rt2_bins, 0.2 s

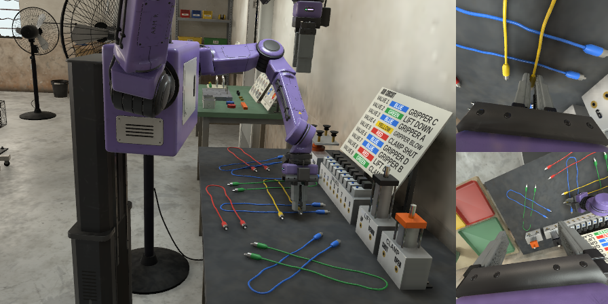R 391 -163 459, 0 0 -100, 0 100 0, 94. L 447 66 33, 5 -28 -96, 98 20 -1, 12. Base. Camera 305 -1079 541, -6 95 -30, 100 8 5

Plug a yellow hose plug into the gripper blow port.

0 128 128 128 128 128 128 0 128 134 138 129 127 142 255 128 128 128
